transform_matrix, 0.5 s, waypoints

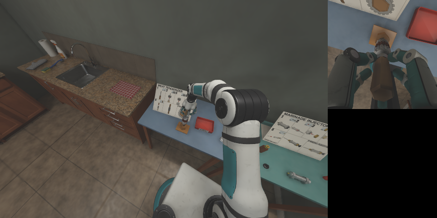R 551 352 264, 0 0 -100, -47 -88 0, 44, tips 0 -30 146, 28 -9 147, 17 24 146, -18 25 147, -29 -10 146. Base. Camera 6 230 982, 52 33 -79, 54 -84 0
matrix: 0.881 -0.473 -0.002 0.551 -0.473 -0.881 0.000 0.352 -0.002 0.001 -1.000 0.264; gripper: 0.044; thumb: 0.000 -0.030 0.146; index: 0.028 -0.009 0.147; middle: 0.017 0.024 0.146; ring: -0.018 0.025 0.147; little: -0.029 -0.010 0.146
base: 0.000 0.000 0.000

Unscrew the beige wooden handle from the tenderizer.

matrix: 0.880 -0.474 -0.002 0.550 -0.474 -0.880 -0.001 0.352 -0.001 0.002 -1.000 0.263; gripper: 0.031; thumb: 0.000 -0.022 0.146; index: 0.020 -0.006 0.146; middle: 0.013 0.018 0.146; ring: -0.013 0.017 0.146; little: -0.022 -0.007 0.147
